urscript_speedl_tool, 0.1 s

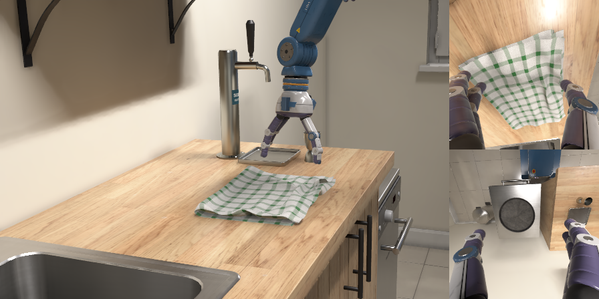R 375 6 1960, 0 100 0, -41 0 -91, 126, tips 0 -75 146, 12 74 147, -12 74 147. L 143 357 1414, -8 99 -14, 74 -3 -67, 126, tips 0 70 146, 12 -89 139, -12 -73 146. Camera 1340, -1 23 97, 100 4 0

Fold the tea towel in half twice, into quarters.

speedl(in_tool([0.000, 0.000, 0.000, 0.00, 0.00, 0.00]), a=5) # right
rq_move(0) # right
set_thumb([0.000, 0.000, 0.000]) # right
set_index([0.000, 0.000, 0.000]) # right
set_middle([0.000, 0.000, 0.000]) # right
speedl(in_tool([0.118, -0.070, 0.026, -0.01, -0.15, -0.67]), a=5) # left
rq_move(1) # left
set_thumb([0.000, 0.000, 0.000]) # left
set_index([0.000, 0.000, 0.000]) # left
set_middle([0.000, 0.000, 0.000]) # left
